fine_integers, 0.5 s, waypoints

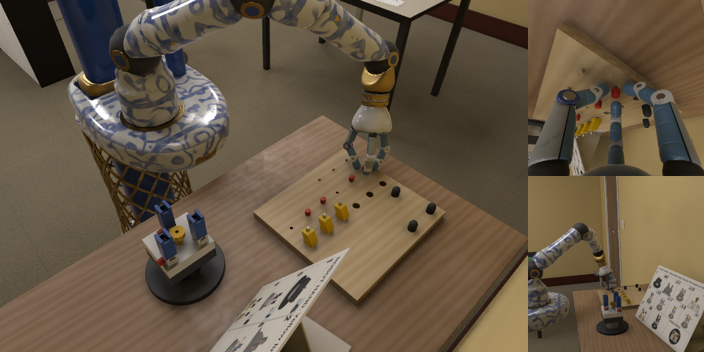R 508 306 42, 26 -29 -92, 95 23 19, 25, tips 0 -20 146, 18 10 147, -17 10 147. Base. Camera 873 -322 704, -54 45 -71, 66 75 -2
50830,30557,4190,17398,21308,-872,2477,0,-2008,14648,1806,1037,14680,-1750,1019,14671,0,0,0

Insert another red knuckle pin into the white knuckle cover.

50832,30552,4201,17398,21309,-870,0,0,-1056,14651,900,498,14694,-873,470,14686,4,-9,0
